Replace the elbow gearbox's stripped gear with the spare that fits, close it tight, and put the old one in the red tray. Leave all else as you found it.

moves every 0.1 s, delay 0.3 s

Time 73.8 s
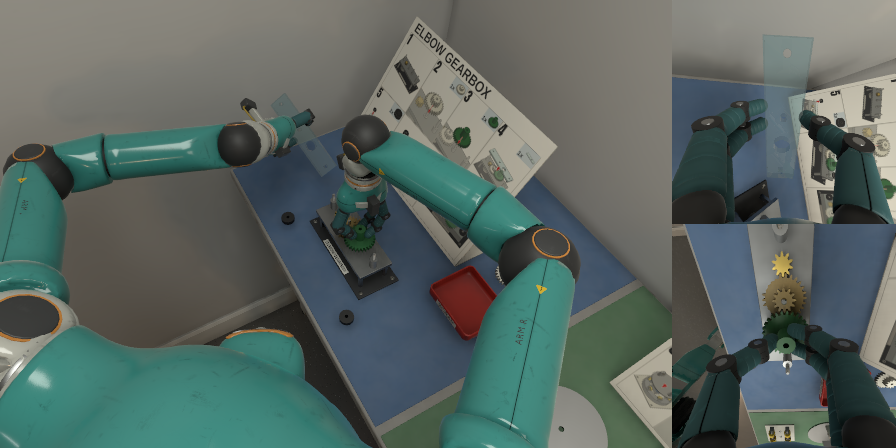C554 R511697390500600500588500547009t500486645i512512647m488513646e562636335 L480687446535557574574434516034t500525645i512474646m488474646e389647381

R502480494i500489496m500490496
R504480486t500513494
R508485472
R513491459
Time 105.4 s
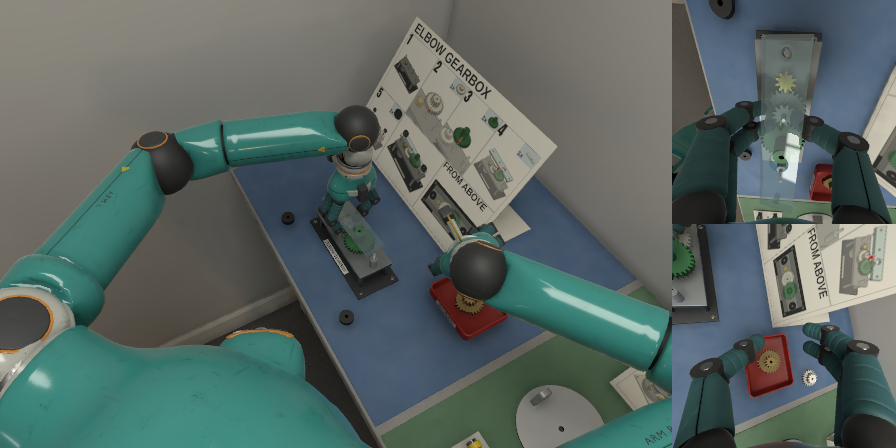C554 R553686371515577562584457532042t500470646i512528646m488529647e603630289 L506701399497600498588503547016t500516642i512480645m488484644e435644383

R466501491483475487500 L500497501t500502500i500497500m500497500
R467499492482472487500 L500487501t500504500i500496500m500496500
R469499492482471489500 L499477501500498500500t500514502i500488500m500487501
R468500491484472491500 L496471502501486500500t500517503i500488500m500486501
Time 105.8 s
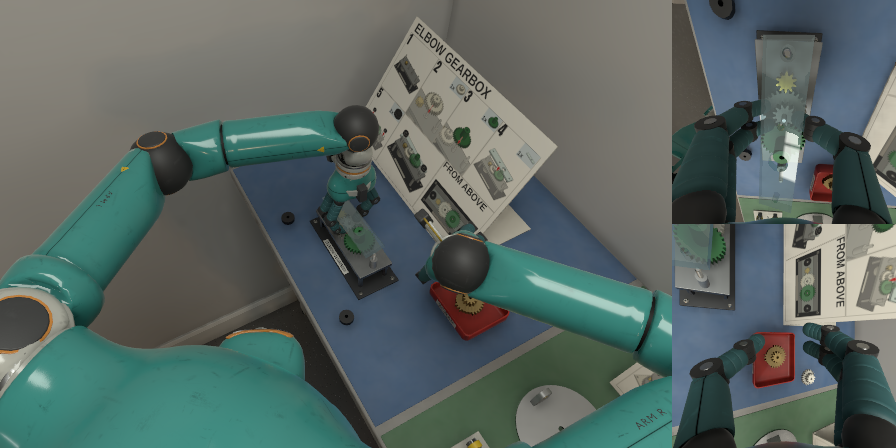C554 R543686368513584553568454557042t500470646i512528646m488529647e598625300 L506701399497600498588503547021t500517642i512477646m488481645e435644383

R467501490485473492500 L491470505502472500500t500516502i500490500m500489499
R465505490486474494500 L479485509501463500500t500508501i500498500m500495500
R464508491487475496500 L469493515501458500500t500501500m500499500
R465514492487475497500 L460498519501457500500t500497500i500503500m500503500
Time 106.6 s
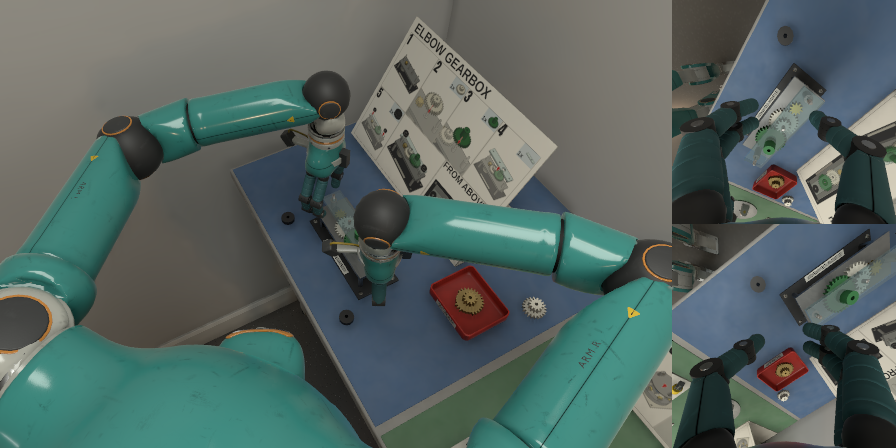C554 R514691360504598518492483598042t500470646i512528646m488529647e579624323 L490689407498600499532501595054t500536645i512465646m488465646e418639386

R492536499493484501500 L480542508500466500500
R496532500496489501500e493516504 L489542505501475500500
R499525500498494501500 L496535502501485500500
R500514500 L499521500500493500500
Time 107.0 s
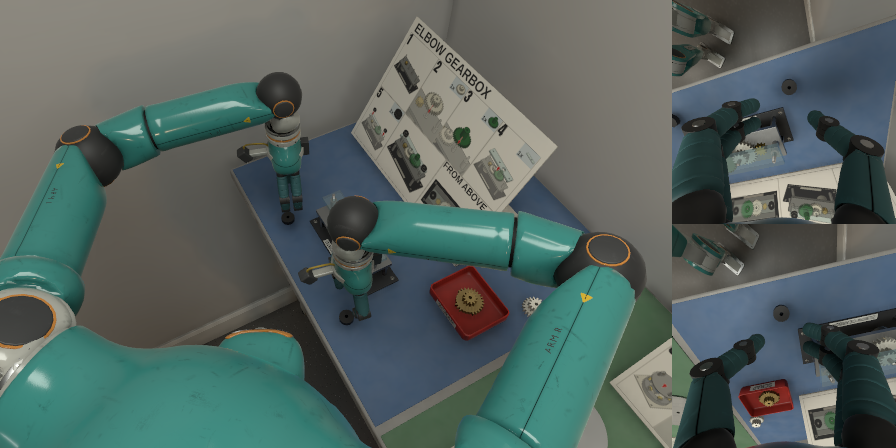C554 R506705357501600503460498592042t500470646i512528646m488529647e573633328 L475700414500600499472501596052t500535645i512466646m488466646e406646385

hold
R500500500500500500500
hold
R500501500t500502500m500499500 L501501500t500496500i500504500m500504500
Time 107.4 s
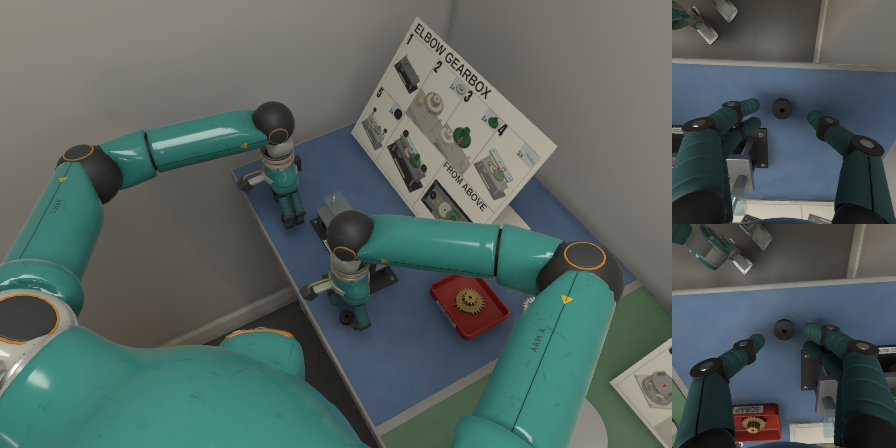C554 R506714357500600500453500588042t500470646i512528646m488529647e572637328 L473712415500600500453500588052t500535645i512466646m488466646e406651383

R499506500t500505498i500497499m500496499 L502506500t500495500
R499512499t500501500i500499500m500499500 L504512500i500505500m500505500
R499513499t500505498i500496499m500496499 L503513500t500495500i500504500m500505500
R500510500t500499500i500500501m500500501 L501510501501500500500t500498500i500502500m500501500
R500506500t500499500m500499500 L499506500t500491498i500507499m500506499
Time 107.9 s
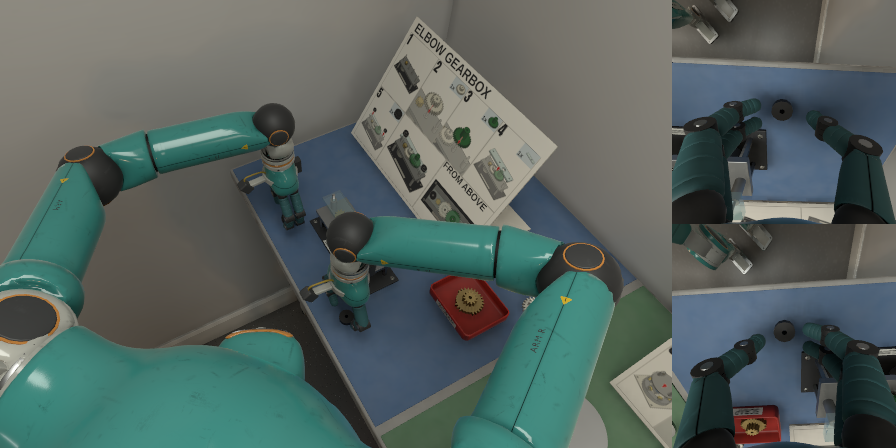C554 R505716357500600500453500588038t500472645i512528646m488528646e572638328 L474714415500600500453500588046t500532645i512469646m488469646e407652383

Rt500498501m500501500 Lt500497500i500502500m500502500
L500500500t500491498i500507499m500508499
Lt500503501i500499501m500499501
Rt500504500i500495499m500496500 Lt500498501i500502501m500502501
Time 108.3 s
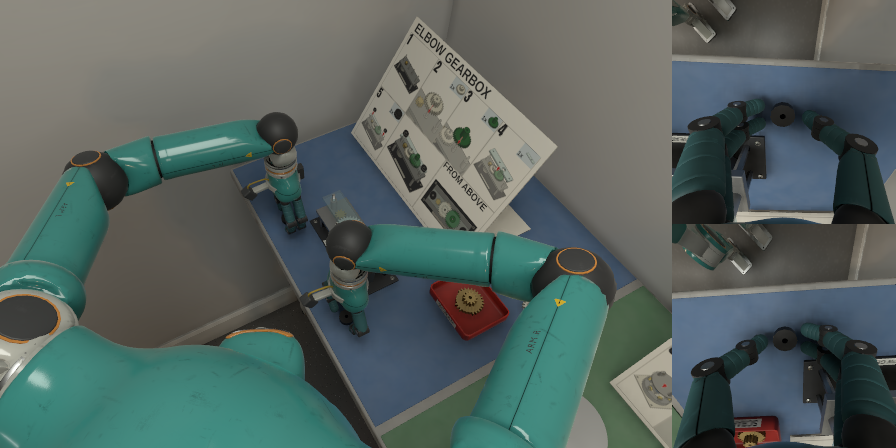C554 R505720357500600500453500588037t500472645i512527647m488527647e572640329 L474718415500600500453500588036t500526645i512473646m488473646e407654383

Rt500512500i500487500m500488500 Lt500493502i500509501m500509501
Rt500512500 L499500501499499500500t500498500i500502500m500502500
Rt500502500i500498500m500499500 Lt500490497i500508498m500508498
Rt500508497i500493497m500494498 Lt500499500i500506500m500501500
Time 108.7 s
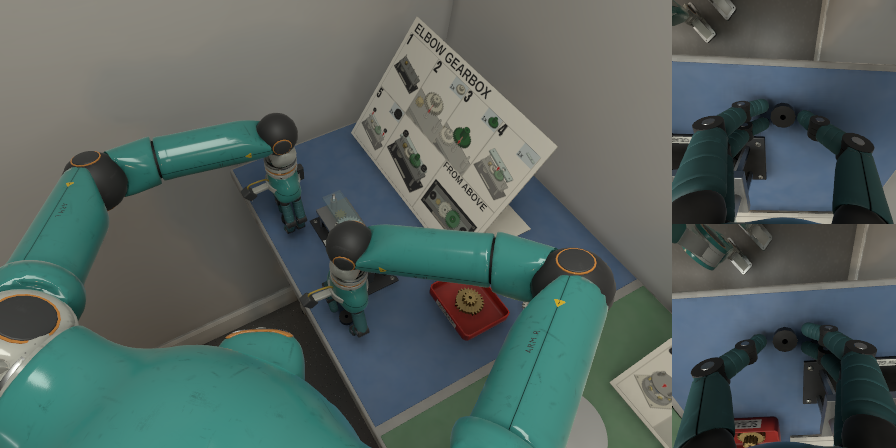C554 R505719357500600500453500588035t500474645i512525647m488526646e572640329 L474717415500600500453500588032t500524645i512475647m488475647e407654383

R500500499t500516493i500488495m500488496 Lt500492498i500506499m500507499
Rt500521491i500484494m500483494 Lt500486495i500511497m500513496
Rt500517493i500487495m500486495 Lt500478490i500515494m500518493
Rt500513495i500490497m500488496
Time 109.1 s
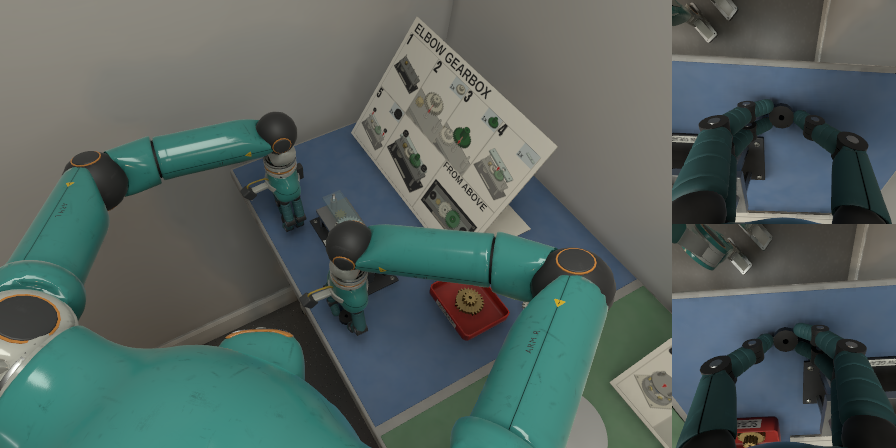C554 R505719357500600500453500588020t500481645i512518646m488519646e572640328 L474718415500600499452500588021t500519645i512482647m488480647e407654383

hold
R500499500i500491497 L500498500m500518493
R500495500 L500491500
R500489500 L501481500500498500500
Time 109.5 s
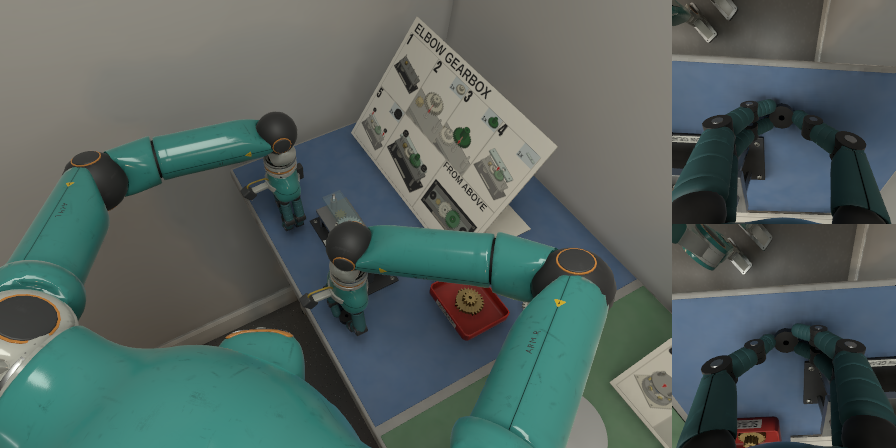C554 R505719356500600500453500588018t500482645i512516646m488518646e572640328 L474717415500600500452500588017t500517645i512483646m488482646e407654383

R501483500 L502468500500495500500
R501479500 L504460500500491500500
R501474502500499499500 L507458500500487500500
R501470502 L510460499500484500500
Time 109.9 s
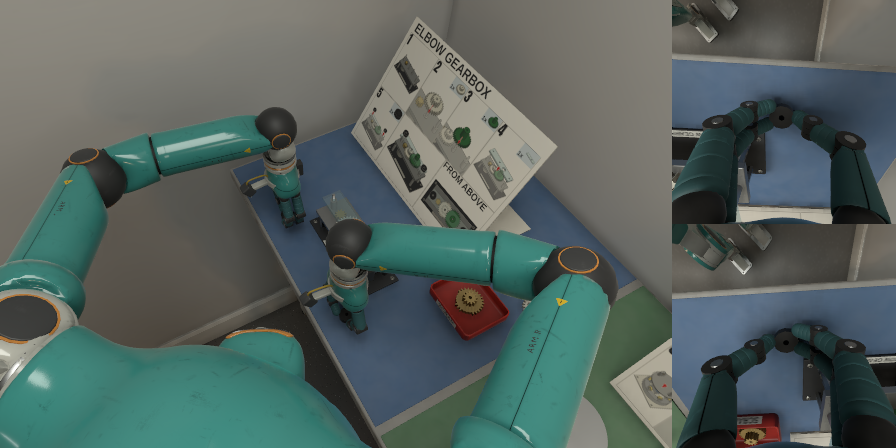C554 R505716356500600500453500588018t500482645i512517646m488518646e572637328 L474712415500600500450500587017t500517644i512483646m488482646e407650384

R503468504 L514467499500483500500
R505469507 L517476499500483500500
R507471511 L520486498500483501500
R509474515500499500500 L522492498500483501500
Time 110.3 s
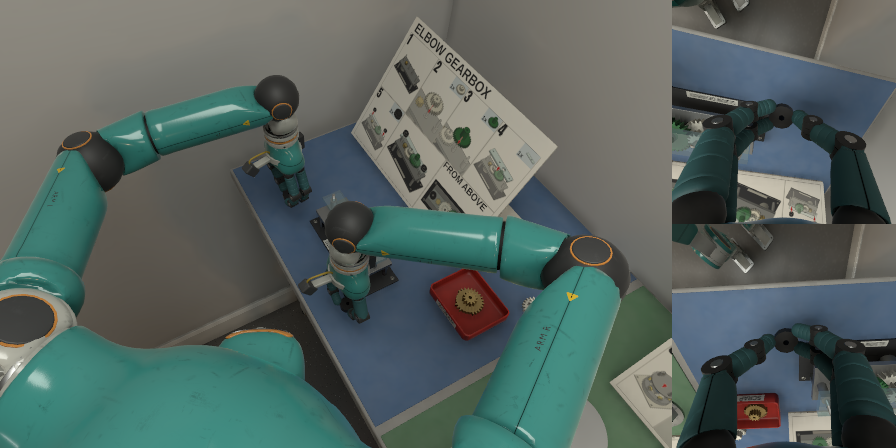C554 R506704357501600500452500588018t500482645i512517646m488518646e573630328 L478694415500600500434500575017t500517644i512483646m488482646e410643386

R512480521 L523497498500483500500
R515488525 L522500499500483500500
R516496527 L521501499500483500500
R515501526 L519502499501483500500
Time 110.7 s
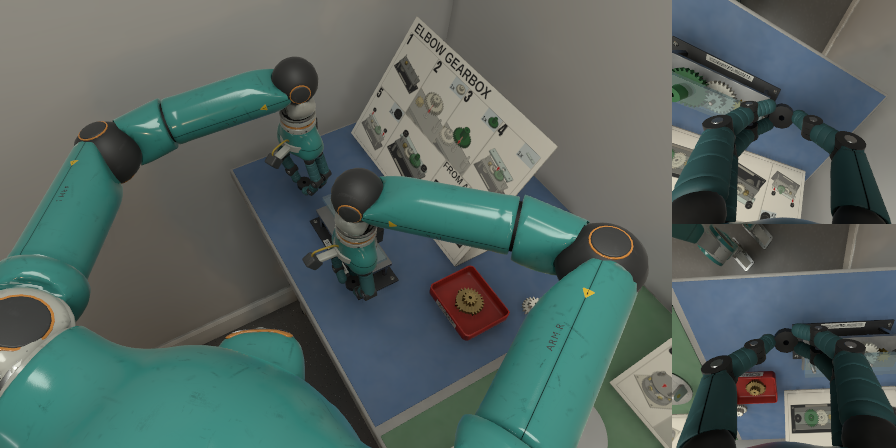C554 R509692363500600500452500587018t500482645i512517646m488518646e574624327 L486688414500600500417500556017t500517644i512483646m488482646e420641386

R513504522500499500500 L515503499501483500500
R510506517 L512504499501484500500
R506508511 L508507499500486500500
R503509505 L504509500500488500500
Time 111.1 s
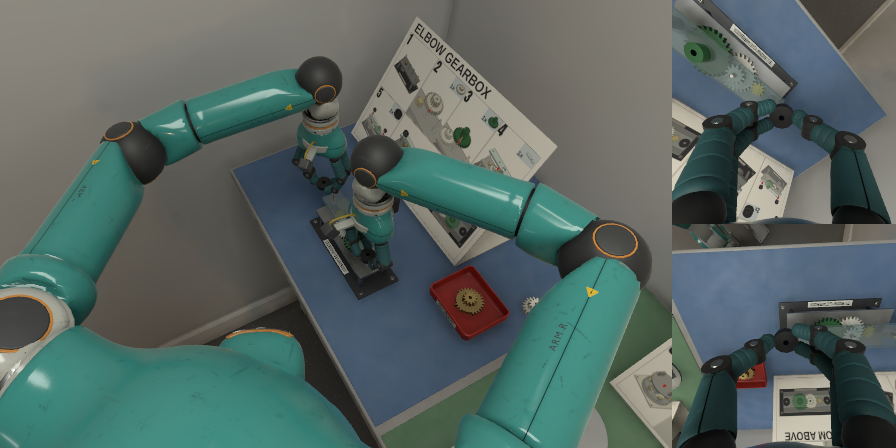C554 R516691374500600500451501587018t500482645i512517646m488518646e574625328 L495689414500600500405500533017t500517644i512483646m488482646e428641385

L502506500
R500502500 L501502500500498499500
hold
L499500500500500500500
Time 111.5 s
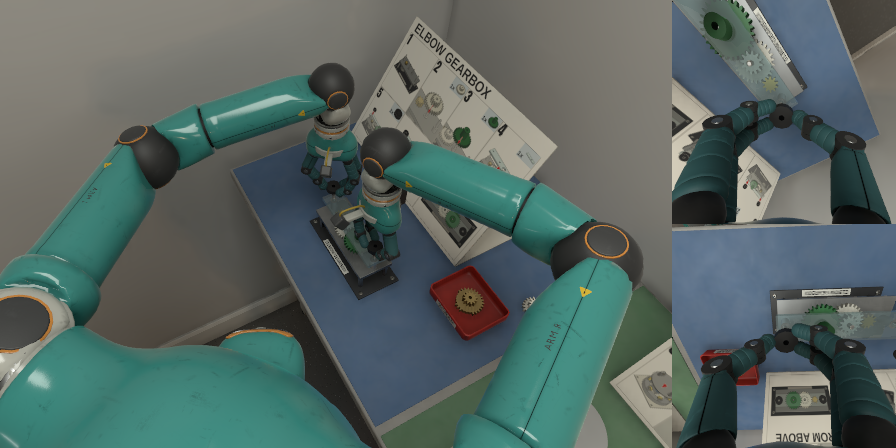C554 R518694378501600500451501587018t500482645i512517646m488518646e573627328 L498692413500600500401500514017t500517644i512483646m488482646e430643385

hold
R499501500 L500502500
R499503499 L500504499
R499504499 L500504499
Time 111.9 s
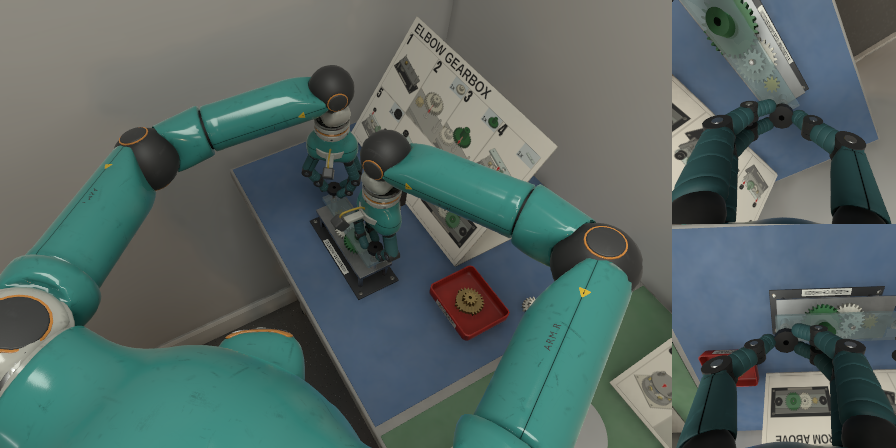C554 R518694378501600500451500587018t500482645i512517646m488518646e573627328 L498692413500600500401500513017t500517644i512483646m488482646e430643385

R500503500 L500503500t500481492i500515494
R500503500 L500503500
R500503500 L500504500
R500504500 L500504500
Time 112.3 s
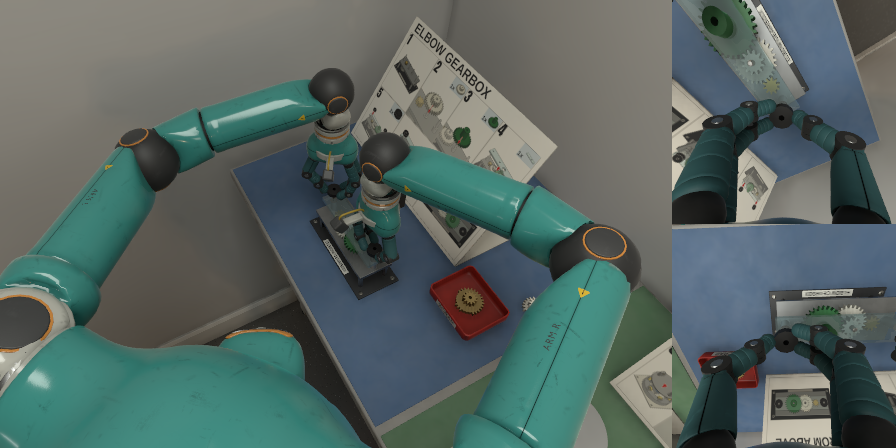C554 R518696378501600500451500587018t500482645i512517646m488518646e573627328 L498694413500600500401500513017t500517645i512483646m488482646e430644384

R500504500 L500504500
R500503500 L500504500
R500502500 L500503500
Rt500514494m500487495
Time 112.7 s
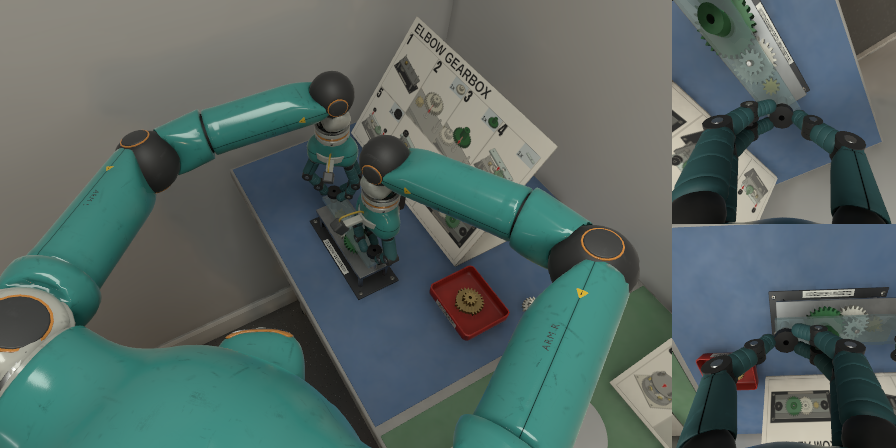C554 R518697378501600500451500587018t500482645i512517646m488518646e573628328 L498695413500600500401500513017t500517645i512484646m488482646e430645384

R500501500t500513495m500488496
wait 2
R500500501500507501500t500516493i500489496m500485494 L500500500500508500500
R501500501500518501500t500518492i500487495m500484494 L500499500500518501500
R501500501499534501500t500519491i500487495m500483493e500497500 L500499501500533501500
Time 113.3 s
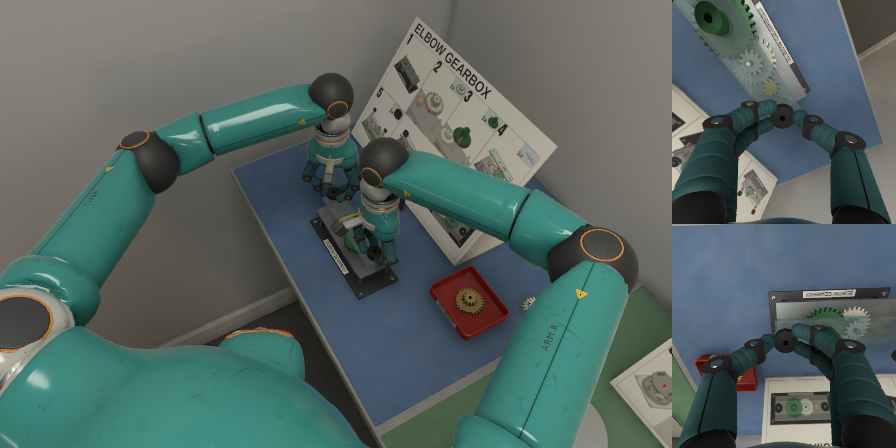C554 R518698378501600500451500587018t500482645i512516646m488518646e573629328 L498696413500600500401500513017t500518645i512484645m488482646e430645384

R500500501499547500500 L500500501500547500500
R500500501499553500500 L500500501500553500500
R500500500499555500500m500484494 L501500501500555500500
R500500500499555500500t500517493i500489496m500485495 L501500500499555500500
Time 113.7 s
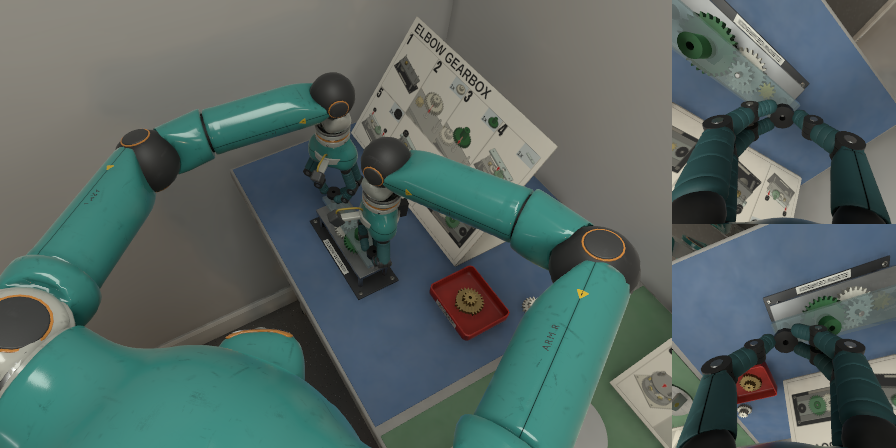C554 R518698378500600500495500600017t500482645i512516646m488518646e573628328 L498696413500600500417500556017t500518645i512484645m488482646e430643385

R500500500499555500500t500519492i500487496m500484494 L501500500500555500500
R500500500499555501500 L501500500500555500500
R500500500499555501500 L501500500500555500500
R500500500498555501500i500487495m500483494 L501500499500555500500t500479490i500513495m500516494
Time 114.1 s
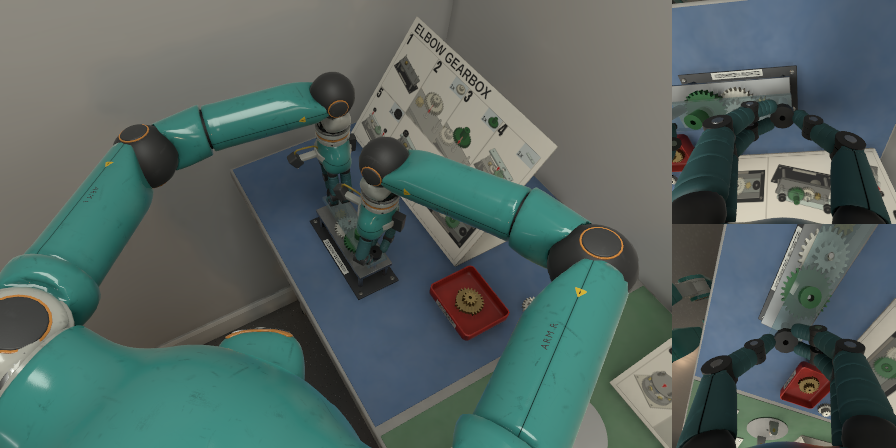C554 R517698378500600500569500573017t500482645i512516646m488518646e573628329 L498696414500600500483500599017t500518645i512484645m488482646e430641385

R500501500498555500500e499496501 L501500499500555500500
R500501499499555500500 L501500499499555500500
R500500499499555500500 L501500499499555500500
R500500499499555501500 L501500498500555500500
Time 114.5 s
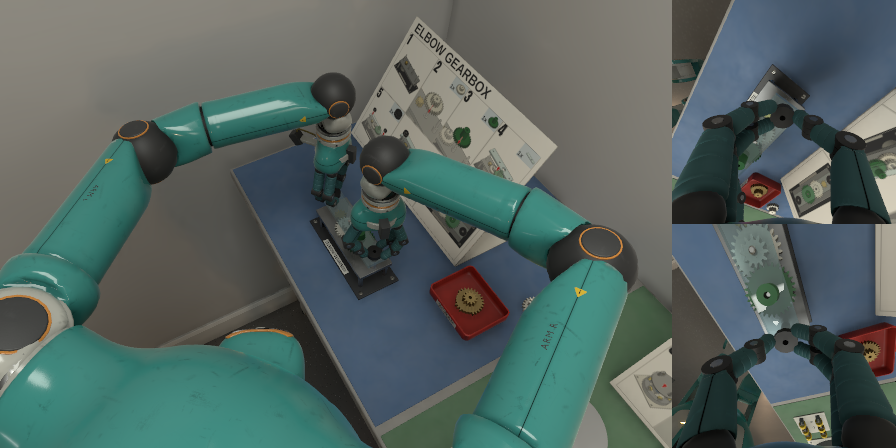C554 R518698379500600500600500499017t500482645i512516646m488518646e572627329 L499696414500600500561500580017t500518645i512484645m488482646e430640385

R499501499499555501500 L500500498500555500500
R499501499499555501500 L500500498500555500500
R499500500499555501500 L500500498499555500500
R499500500499555501500 L499500498499555500500
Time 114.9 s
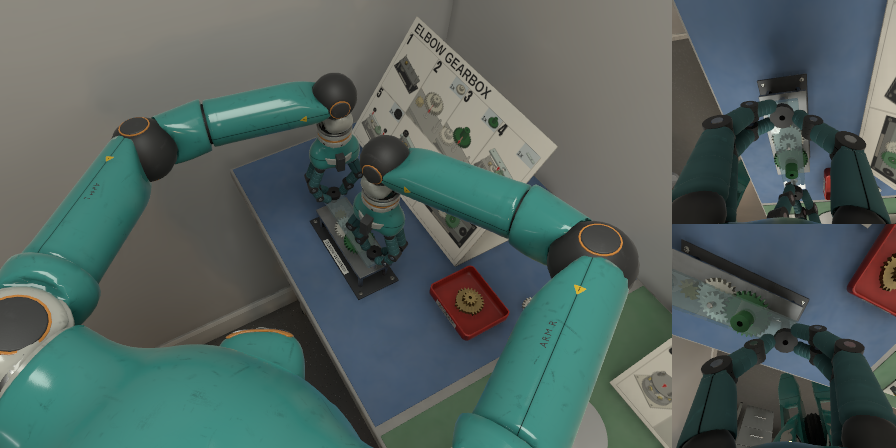C554 R518698379500600500568500427017t500482645i512515646m488517646e573627329 L499696413500600500599500511017t500517645i512484645m488482646e430638385

R499501500499555500500 L499500499499555500500
R499501500499555500500 L499500499499555500500
R499500500499555501500e500496500 L499500499499555500500
R499500500500555501500 L499500499500555500500
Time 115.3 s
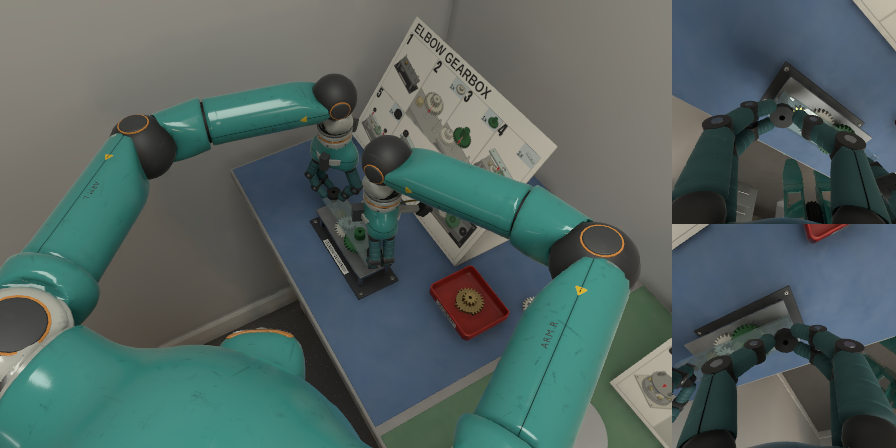C554 R518698379500600500493500400017t500482645i512515646m488518646e573627329 L499696413500600500576501435017t500517645i512484645m488482646e430637385

R499501500500554500500 L499500499500555500500
R499501500499555500500 L499500500499555500500
R499501500499555501500 L499500500499555500500
R499501501499555501500 L499500500499555500500
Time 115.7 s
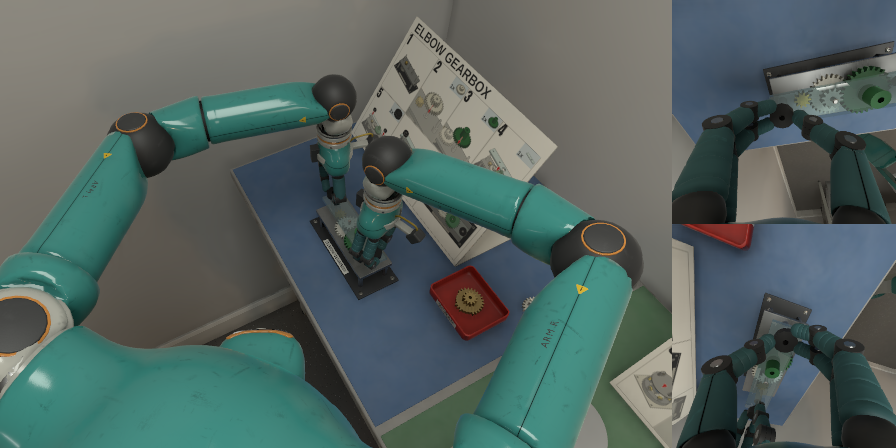C554 R519698378500600500423500436017t500482645i512515646m488518646e573626328 L499696413500600501504501400017t500517645i512484645m488482646e429636386

R500501501499551500500 L499500500499552500500
R500500501500532500500 L499500501499533500500
R500500501500512500500 L500500500500512501500
L500500500
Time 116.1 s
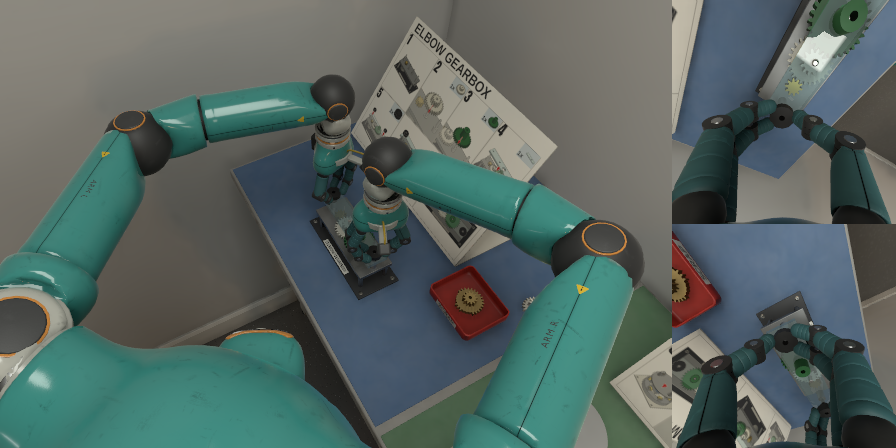C554 R518698378500600500401500511017t500482645i512515646m488517646e573625328 L498696413500600500432500427017t500517645i512484645m488482646e429636386

hold
Rt500515494i500491497m500487496 Lt500484494i500510497m500513496
Rt500505498i500497499m500496499 Lt500495498i500503499m500504499
Rt500499500i500501500m500501500 Lt500501500i500499500m500499500
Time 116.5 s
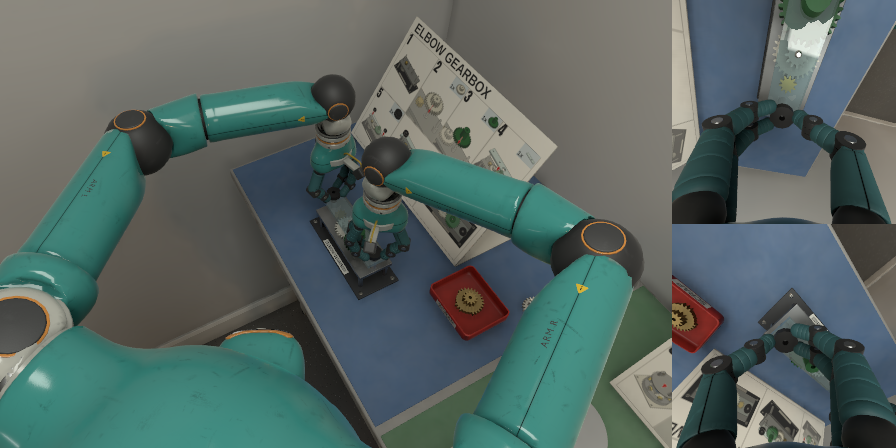C554 R518698378500600500402500521018t500482645i512516646m488518646e573625329 L498696413500600501424500435018t500518645i512484646m488482647e429636386

Rt500498500i500502500m500502500 L500499500500499500500t500502500i500498500m500498500
R500499501500498500500t500497500i500503500m500503500 L500499500500498500500t500503500i500497500m500497500
R500498501501491500500t500496500i500504500m500504500 L500498501500491500500t500504500i500496500m500496500
R500498501501481500500t500493500i500508500m500506500 L500498501500482500500t500506500i500493500m500494500
R500499500501466500500t500495500 L500498500500467500500m500496500
R500500500500453500500i500505500m500503500 L501500499500453500500t500504500i500496501
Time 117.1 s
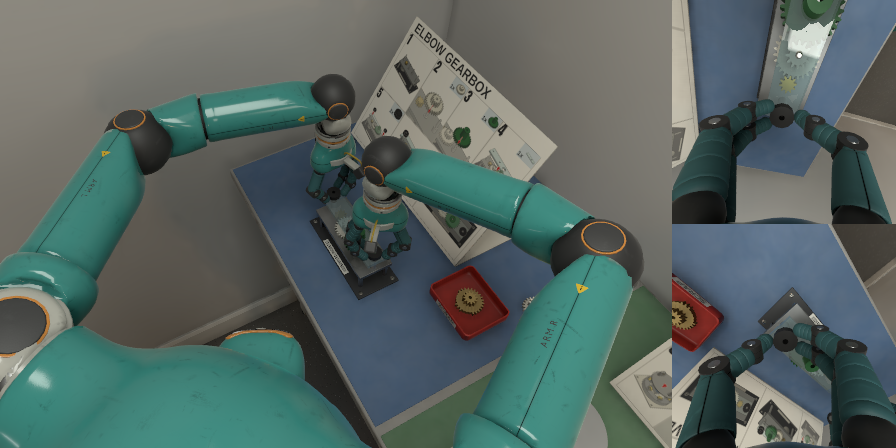C554 R518697378500600500401500516025t500478645i512519646m488521646e573625328 L498695413500600501428500430024t500521645i512480646m488478647e429635386

R500500501501447499500 L501501499500447500500e500506499
R499500501501446500500 L501501500501446500500
R499500501501445500500e499499500 L500500500501445500500
R500500501501445500500 L501500500501445500500
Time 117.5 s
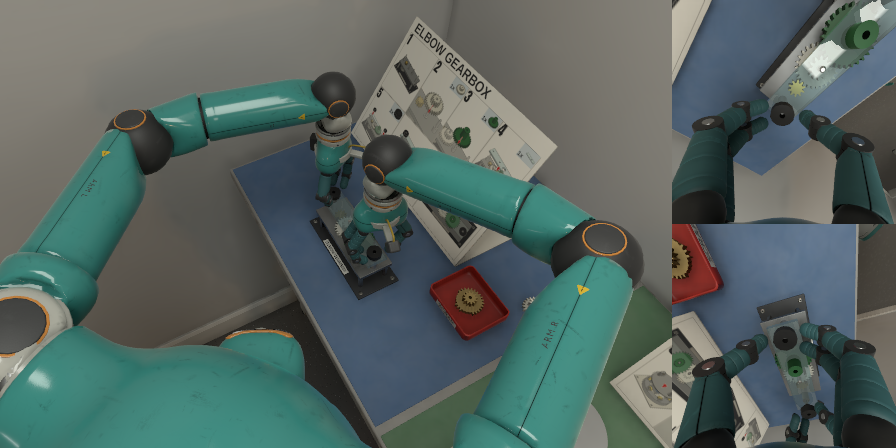C554 R519697378500600500411500455035t500473645i512526646m488525646e573626328 L499695413500600500482500402034t500526645i512475647m488474647e429636386

R499500500501445499500 L501500500500445500500
R499501499501445499500 L501501500500445500500
R499500500501445500500 L500500501501445500500
R499500500501446500500 L500500501501445500500
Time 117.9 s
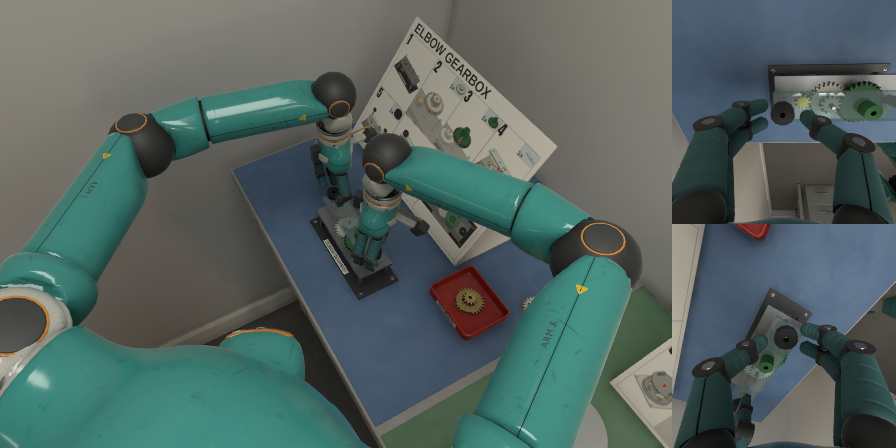C554 R518697379500600500472500404035t500473645i512526646m488525646e572626329 L499695413500600500559500420035t500527645i512475647m488474647e430637385

R499500500501445500500 L500500501501445500500
R499500500501445500500 L500500501501446500500
R500500499501445500500 L500500501500446500500
R500500499501446500500e500498500 L500500501500445500500
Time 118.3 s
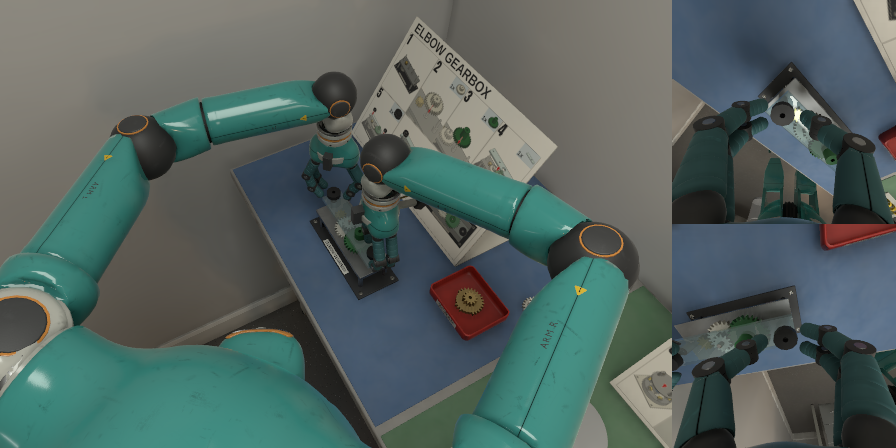C554 R518697379500600500550500414035t500473645i512526646m488525646e572627329 L499695413500600500599500488035t500527645i512475647m488474647e430638385

R500500499501446500500 L499500501501445500500
R500500500501445500500 L499500500501445500500
R500501499501445500500 L499500500500445500500
R500500499502445500500 L500500500500445500500
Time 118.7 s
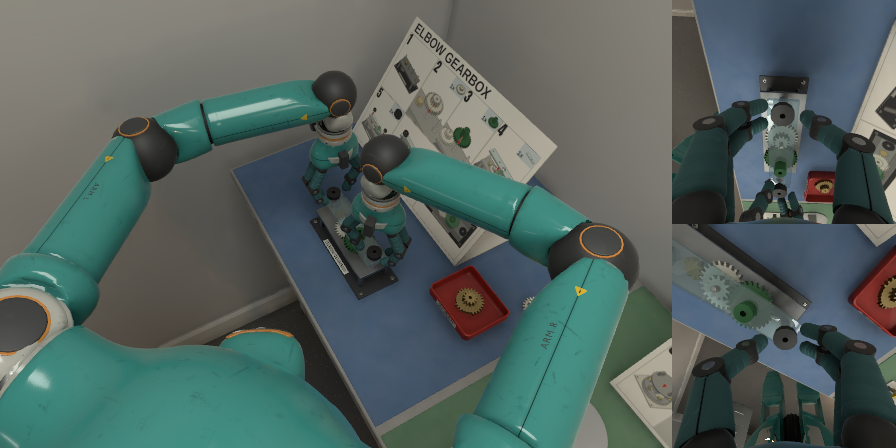C554 R518697378500600500597500477035t500473645i512526646m488525646e573627329 L499695413500600500577500564035t500527645i512475647m488474647e430639385

R500500499502445500500 L499501500501446500500
R500500500501445499500 L499500500501446500500
R500500500501446499500 L499500500500445500500e500507499
R501499500501446500500 L499500500500445500500
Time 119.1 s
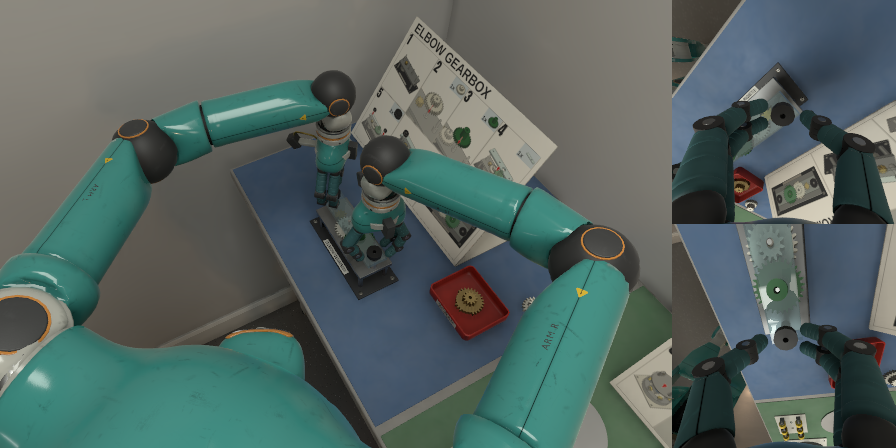C554 R518697378499600500583500555035t500473645i512526646m488525646e573628328 L499695413500600500507500600035t500527645i512475647m488474647e430640385

R501500500501445500500 L500501500500445500500
R501500500501445500500e500497500 L500500500501445500500
R501500500501445499500 L500500499501445500500
R501500500501449499500 L499500499500449500500
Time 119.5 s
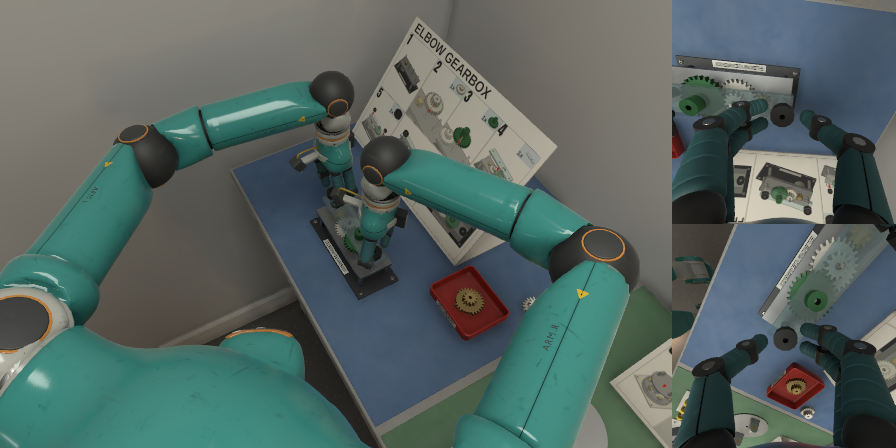C554 R518697378500600500517500598035t500473645i512526646m488525646e573628328 L498695414500600500432500573035t500527645i512475647m488474647e430642385

R500500500500468500500 L500500499500468500500
R500500500500488500500
L500500500500498500500
hold
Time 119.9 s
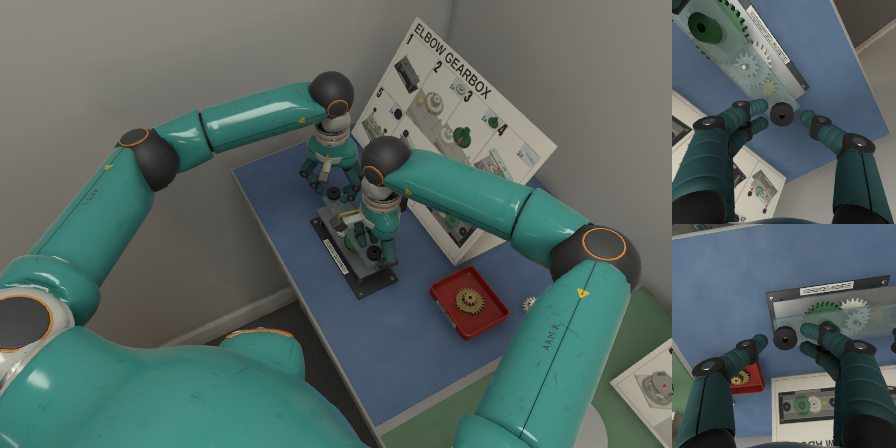C554 R518697378500600500452500588035t500473645i512526646m488525646e573628328 L498695413500600500401500514035t500527645i512475647m488474647e430644385

hold
R500501500500501500500t500504500i500496500m500496500 L500501500500501500500t500496500i500505500m500505500
R500502500t500511500i500489500m500489500 L500502500t500489500i500511500m500511500
R500502500t500504499i500497499m500497499 L500502500500501500500t500495499i500504499m500505499
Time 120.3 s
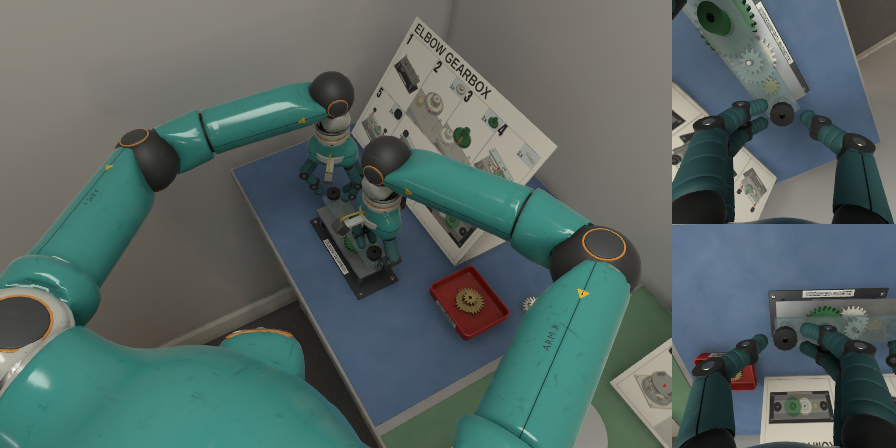C554 R518697378500600500450500587035t500473645i512526646m488525646e573628328 L498695413500600500401500512035t500527645i512475647m488474647e430644385

R500502500500501500500t500501500i500498500m500498500 L500502500t500498500i500503500m500503500
Rt500499500i500496500 Lt500498499i500502499m500503499
Rt500499501i500497501m500501501 L500500500500501500500t500489497i500509498m500509498
R500500500500501500500i500496500 L500500500t500482493i500514495m500515495
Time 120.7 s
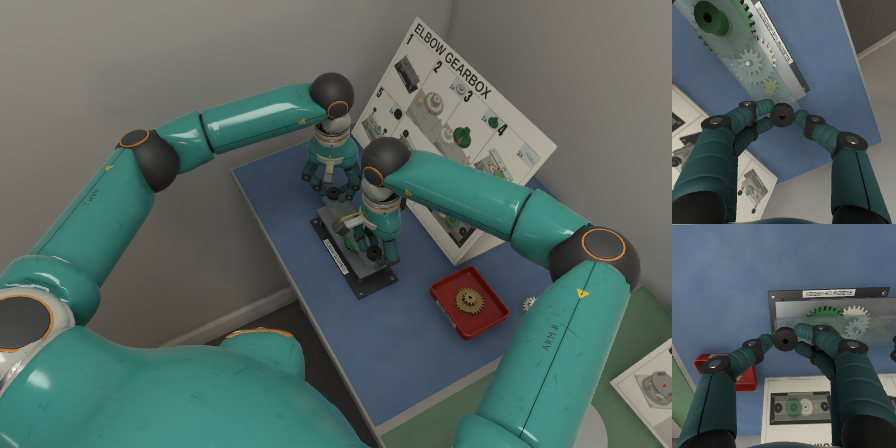C554 R518698378500600500451500587024t500479645i512520646m488520646e573628328 L498696413500600500401500514023t500520645i512481646m488480647e430644384

R500500500500502500500t500503499m500498499 L500500500500502500500t500482493i500514495m500515495
R500500500500508500500t500511496i500492497m500491497 L500500500500508500500
R500500500500518500500t500519493i500487495m500485495 L500500500500518500500t500487495i500510497m500512496
R500500500499534500500i500487495 L500500501499534500500
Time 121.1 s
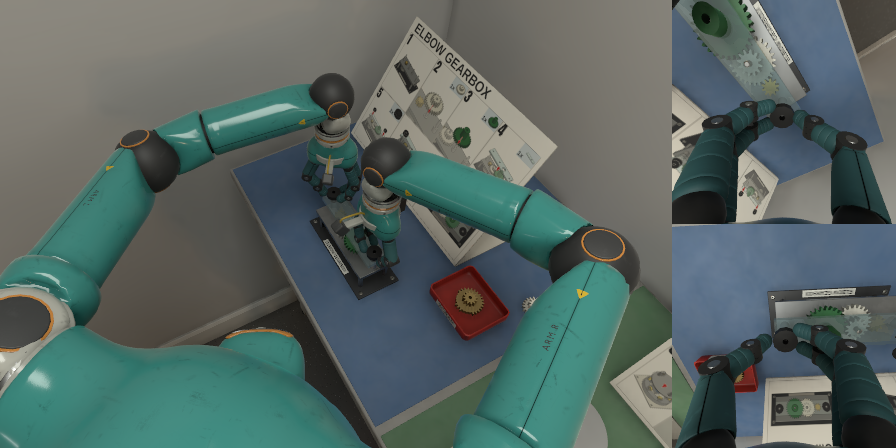C554 R518698378500600500453500588024t500478646i512518647m488521647e573628328 L498696413500600500401500515018t500518645i512483646m488482646e430644384

R499499500499547501500t500512495i500489496m500489497 L500500501499547500500
R499499500499553501500 L500500500500553500500
R499500500499554500500 L501500500500555500500
R499500500499555500500 L501500500500555500500
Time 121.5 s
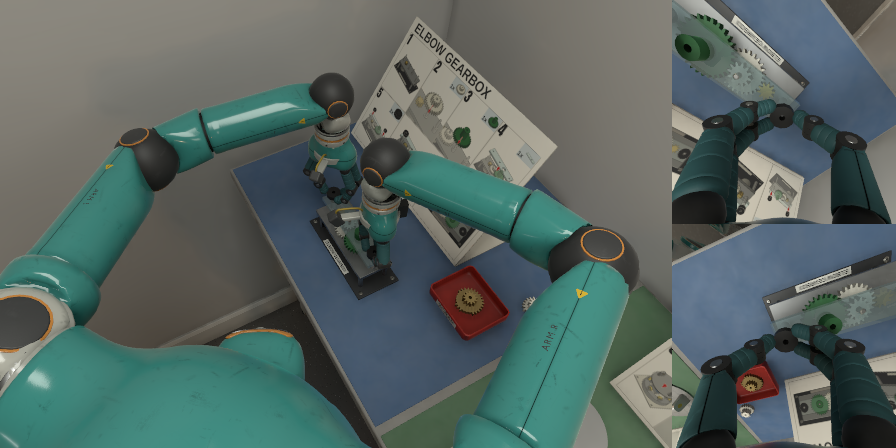C554 R518698378500600500497500600017t500482644i512516646m488518646e573629328 L498696413500600500418500558018t500518645i512483646m488482646e430643385

R499500500499555500500t500513495i500489496 L501500500500555500500t500486494i500511496m500513495
R500500500499555501500t500515494i500487496m500487496e499496501 L501500500499555500500t500487495m500512496
R500500500499555501500t500517493i500486495m500486495 L501500500499555500500t500485494m500513495
R500500500499555500500t500518492i500485494m500485494 L501500499500555500500t500483493i500513495m500514495
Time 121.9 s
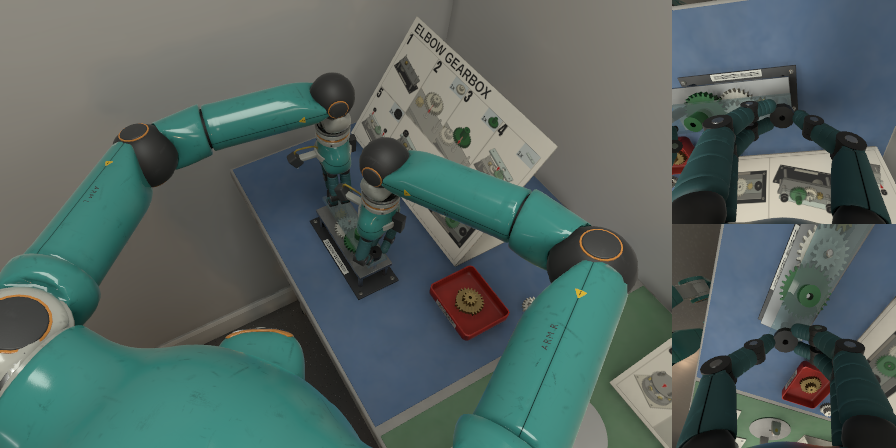C554 R518698378500600500570500571017t500482644i512516646m488518646e573629328 L498696414500600500486500599018t500518645i512484646m488482646e430641385

R499500500499555500500m500486495 L501500499500555500500t500481492i500514494m500516494
R500500501499555500500 L500500499500555500500i500515494m500517493
R500500501499554501500t500516493i500488495m500488496 L500500499499554500500t500481491
R500500500499555501500t500517492i500487495m500487495 L500500499499554500500m500517494
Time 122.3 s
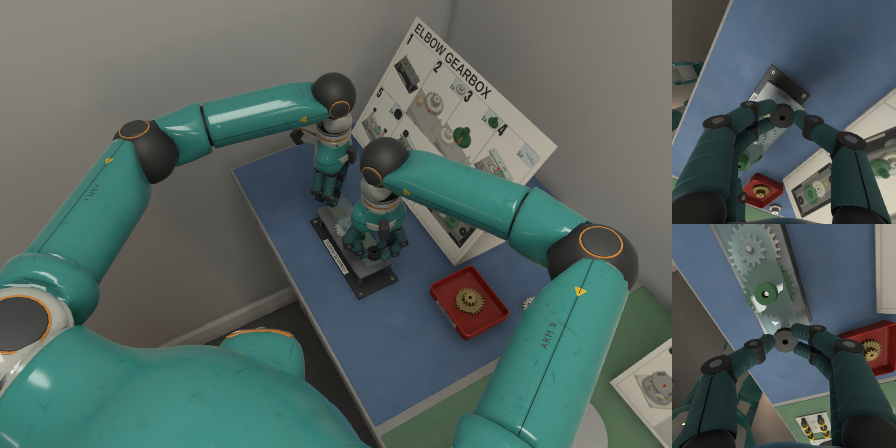C554 R518698378500600500600500497017t500482644i512515646m488517646e573628329 L499696414500600500562500578018t500518645i512484646m488482646e430640385

R500500500499555501500t500516493i500488495 L500500499499555500500
R500500500499555500500t500513495i500490497m500490497 L500500498500555500500
R500500500499555500500t500514494i500489496m500489496 L500500498500555500500
R500500500499554500500t500516494i500488496m500488496 L499500499499555499500
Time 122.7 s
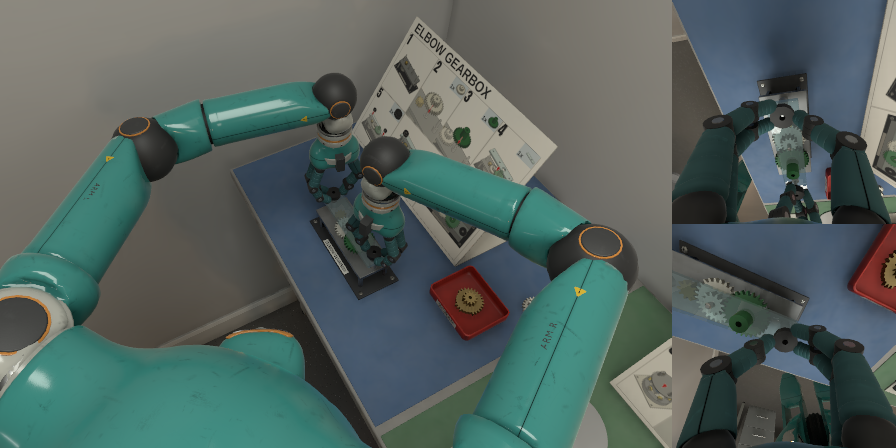C554 R518698378500600500567500426017t500482644i512515646m488517646e573628329 L499696413500600500600500509017t500518645i512484646m488482646e430638385

R500500500499554501500t500517493i500487495m500487495e500496500 L499500499499555500500
R500500500499555501500i500486495m500486495 L499500499500555500500
R500500500499555500500t500518492i500486494 L499500499500554500500
R500500500499555500500 L499500499499554500500
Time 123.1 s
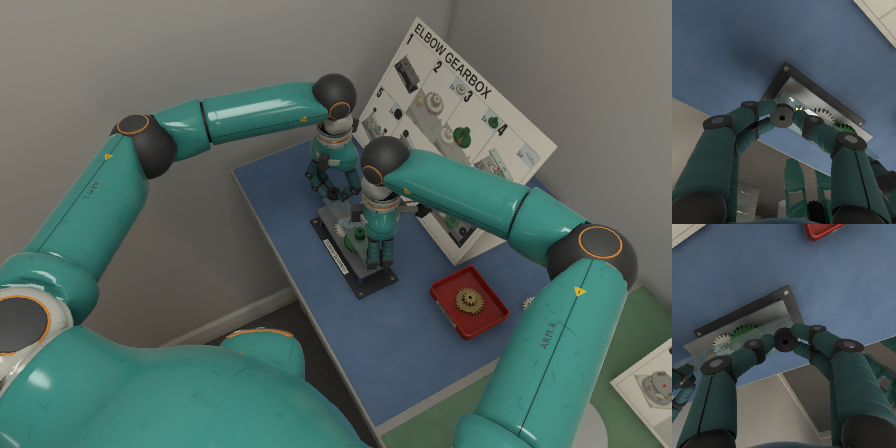C554 R518698379500600500492500400017t500482644i512515646m488517646e573627329 L499696413500600500575500433017t500518644i512484646m488482646e430637385

R500500500499555500500 L499500500499555500500
R500500500499555500500 L499500500499555500500
R500500500499555500500 L499500500499555500500
R500500500499555500500 L499500500499555500500
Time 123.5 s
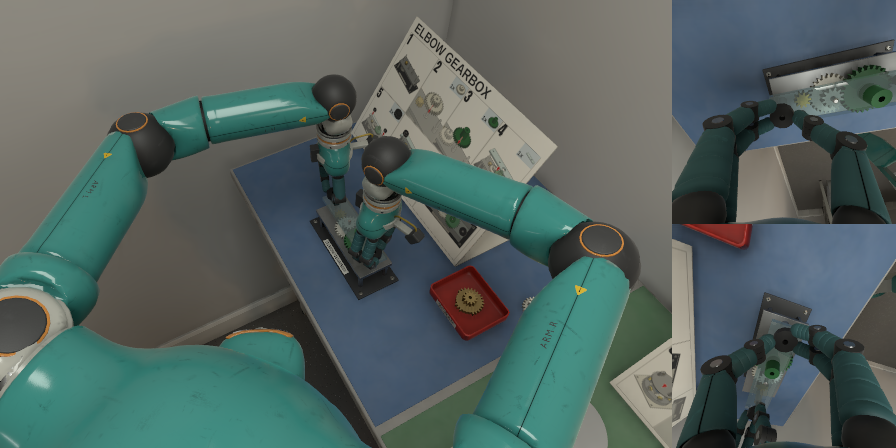C554 R518698378500600500422500437017t500482644i512515646m488517646e573627329 L499696413500600500503500400017t500518644i512484646m488482646e430636386

R500500500500551500500 L499500500500551499500
R500500500500532500500 L499500500500532499500
R500500500500512500500 L499500500500512500500
L500500500
